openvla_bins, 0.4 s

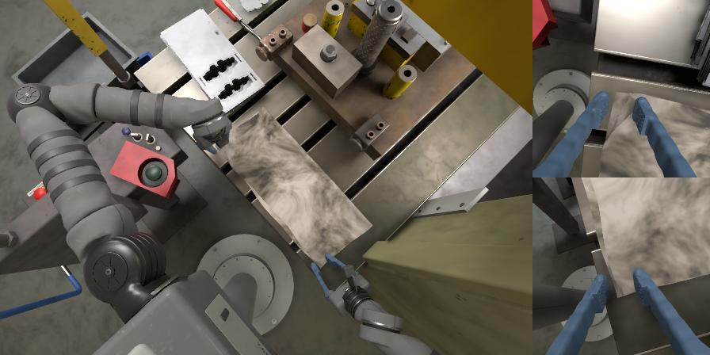R 162 248 885, -33 -30 90, 84 -53 14, 32. L -147 -103 951, -5 14 99, 74 -66 13, 32. Camera 947, 0 -19 -98

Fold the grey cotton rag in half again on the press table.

128 123 98 124 124 126 90 129 123 97 129 128 128 90
